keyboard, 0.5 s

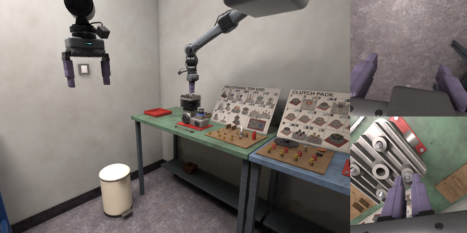R 118 169 1355, 0 100 0, -24 0 97, 14. L -258 41 577, 0 100 0, 70 0 71, 94. Base. Camera 403, 0 25 97, 100 1 0

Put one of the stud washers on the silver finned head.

R> f5 x14
